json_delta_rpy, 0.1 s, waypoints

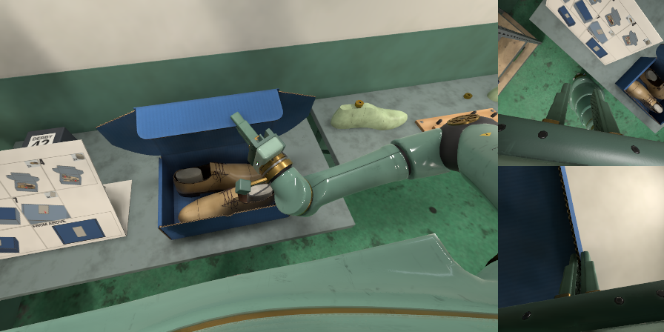R 446 -60 307, 87 43 24, -26 0 96, 3. L 234 456 482, 17 1 -99, 49 -87 8, 30. Base. Head -12 57. Camera 92 -14 675, 53 -11 -84, -20 -98 0

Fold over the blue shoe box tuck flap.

{"right": {"position": {"x": 1.6, "y": -0.4, "z": -0.3}, "rotation": {"roll": 0.0, "pitch": 0.2, "yaw": -0.2}, "grip": 0.06}, "left": {"position": {"x": 0.4, "y": -0.1, "z": -0.3}, "rotation": {"roll": -0.1, "pitch": 0.3, "yaw": 0.0}}, "base": {"forward": -0.1, "left": -0.3, "turn_left": 0.0}, "head": {"pan": -0.1, "tilt": -0.1}}
